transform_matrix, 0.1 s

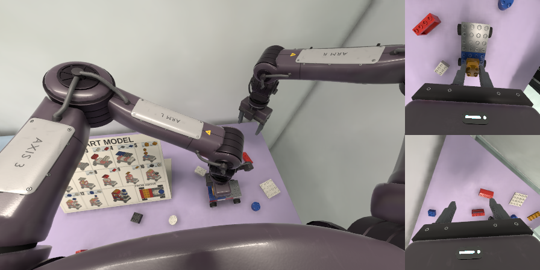R 521 -258 171, 0 0 -100, -79 -61 0, 80. L 300 -85 98, 0 0 -100, -100 -2 0, 30. Base. Camera 130 -11 661, 60 -7 -80, -12 -99 0
right matrix: 0.610 -0.793 -0.003 0.521 -0.793 -0.610 -0.004 -0.258 0.001 0.005 -1.000 0.171; gripper: 0.080
left matrix: 0.017 -1.000 -0.001 0.300 -1.000 -0.017 0.000 -0.085 0.000 0.001 -1.000 0.098; gripper: 0.030
base: 0.000 0.000 0.000

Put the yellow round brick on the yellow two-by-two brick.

left matrix: 0.017 -1.000 -0.001 0.300 -1.000 -0.017 0.000 -0.085 0.000 0.001 -1.000 0.094; gripper: 0.018
